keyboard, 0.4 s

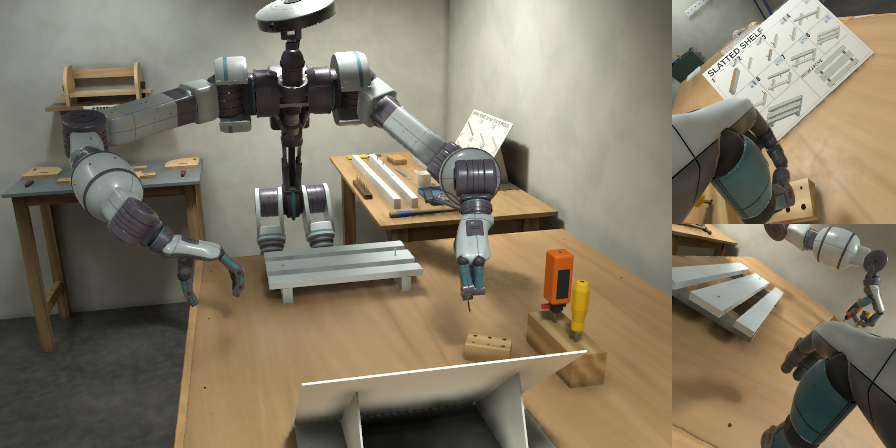R -304 616 1382, 19 98 3, 97 -20 16, 80, tips 22 7 153, 30 108 155, 6 108 155. L 253 566 1213, 0 100 -1, 8 1 100, 0, tips 24 -47 133, 28 -66 135, 9 -54 91. Base. Camera 1496, -1 31 95, 100 3 0

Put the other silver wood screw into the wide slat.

L> a55 r2 w54 e9 middle 0 0 -4
